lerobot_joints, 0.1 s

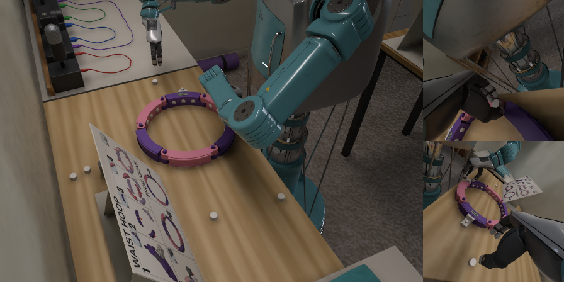R joints 19 44 -11 97 80 -86 -65, 411 -300 126, 0 -1 -100, 17 98 -1, 53, tips 15 13 125, 21 80 125, 4 81 126. L joints 61 24 -100 108 81 -54 -57, 225 2 60, 3 -1 -100, 71 70 1, 24, tips 15 -28 124, 21 -66 125, 4 -66 125. Torso joints 354. Base. Camera 555 922 897, -20 -68 -70, -96 27 0
{"right_j1.pos": 19.4, "right_j2.pos": 44.2, "right_j3.pos": -11.1, "right_j4.pos": 97.0, "right_j5.pos": 79.9, "right_j6.pos": -85.8, "right_j7.pos": -64.7, "right_grip.pos": 55, "right_thumb_x.pos": 15.2, "right_thumb_y.pos": 12.9, "right_thumb_z.pos": 124.5, "right_index_x.pos": 21.2, "right_index_y.pos": 80.2, "right_index_z.pos": 125.4, "right_middle_x.pos": 4.4, "right_middle_y.pos": 80.7, "right_middle_z.pos": 125.7, "left_j1.pos": 61.1, "left_j2.pos": 23.9, "left_j3.pos": -100.4, "left_j4.pos": 108.2, "left_j5.pos": 81.4, "left_j6.pos": -54.2, "left_j7.pos": -57.3, "left_grip.pos": 25, "left_thumb_x.pos": 15.5, "left_thumb_y.pos": -27.8, "left_thumb_z.pos": 124.1, "left_index_x.pos": 21.2, "left_index_y.pos": -66.1, "left_index_z.pos": 125.2, "left_middle_x.pos": 3.7, "left_middle_y.pos": -66.5, "left_middle_z.pos": 125.1, "t1.pos": 354.2, "forward.pos": 0.0, "left.pos": 0.0, "turn_left.pos": 0.0}

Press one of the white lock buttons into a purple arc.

{"right_j1.pos": 19.4, "right_j2.pos": 44.2, "right_j3.pos": -11.1, "right_j4.pos": 97.1, "right_j5.pos": 79.8, "right_j6.pos": -85.8, "right_j7.pos": -64.7, "right_grip.pos": 55, "right_thumb_x.pos": 15.2, "right_thumb_y.pos": 12.9, "right_thumb_z.pos": 124.5, "right_index_x.pos": 21.1, "right_index_y.pos": 80.4, "right_index_z.pos": 125.4, "right_middle_x.pos": 4.4, "right_middle_y.pos": 80.8, "right_middle_z.pos": 125.7, "left_j1.pos": 62.1, "left_j2.pos": 23.8, "left_j3.pos": -99.4, "left_j4.pos": 108.5, "left_j5.pos": 84.0, "left_j6.pos": -55.9, "left_j7.pos": -57.1, "left_grip.pos": 25, "left_thumb_x.pos": 15.7, "left_thumb_y.pos": -28.4, "left_thumb_z.pos": 124.1, "left_index_x.pos": 21.2, "left_index_y.pos": -66.2, "left_index_z.pos": 125.1, "left_middle_x.pos": 3.8, "left_middle_y.pos": -65.8, "left_middle_z.pos": 125.0, "t1.pos": 354.2, "forward.pos": 0.0, "left.pos": 0.0, "turn_left.pos": 0.0}
